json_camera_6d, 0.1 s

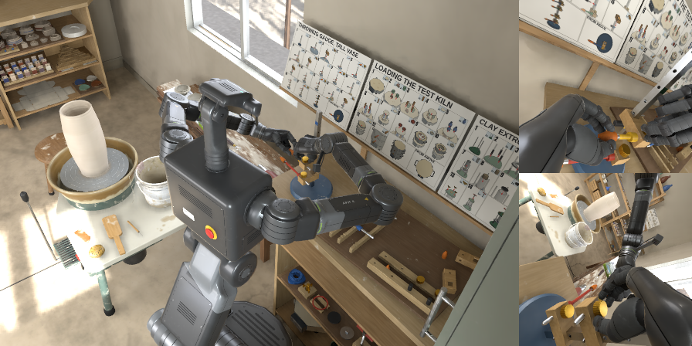R 178 -56 1738, 12 39 91, -88 -39 28, 23, tips 15 29 124, 24 70 125, 7 64 126, -10 40 66, -21 39 60. L 127 -87 1816, 49 80 -34, -85 35 -39, 8, tips 15 -35 124, 23 -58 125, 6 -57 126, -10 -43 56, -22 -42 51. Base. Camera 1315, 0 -74 -67
{"right": {"position": [0.178, -0.056, 1.738], "rotation": [-0.468, 0.834, -0.293, -0.876, -0.393, 0.280], "gripper": 0.023, "thumb": [0.015, 0.029, 0.124], "index": [0.024, 0.070, 0.125], "middle": [0.007, 0.064, 0.126], "ring": [-0.010, 0.040, 0.066], "little": [-0.021, 0.039, 0.060]}, "left": {"position": [0.127, -0.087, 1.816], "rotation": [0.193, -0.484, -0.854, -0.849, 0.354, -0.392], "gripper": 0.008, "thumb": [0.015, -0.035, 0.124], "index": [0.023, -0.058, 0.125], "middle": [0.006, -0.057, 0.126], "ring": [-0.010, -0.043, 0.056], "little": [-0.022, -0.042, 0.051]}, "base": [0.000, 0.000, 0.000]}

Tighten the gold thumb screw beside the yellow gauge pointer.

{"right": {"position": [0.177, -0.056, 1.739], "rotation": [-0.495, 0.822, -0.281, -0.859, -0.413, 0.303], "gripper": 0.004, "thumb": [0.016, 0.044, 0.120], "index": [0.023, 0.063, 0.124], "middle": [0.006, 0.056, 0.123], "ring": [-0.010, 0.040, 0.063], "little": [-0.021, 0.039, 0.057]}, "left": {"position": [0.128, -0.087, 1.815], "rotation": [0.193, -0.483, -0.854, -0.849, 0.354, -0.392], "gripper": 0.000, "thumb": [0.017, -0.045, 0.122], "index": [0.022, -0.054, 0.123], "middle": [0.006, -0.053, 0.124], "ring": [-0.010, -0.043, 0.056], "little": [-0.022, -0.042, 0.051]}, "base": [0.000, 0.000, 0.000]}
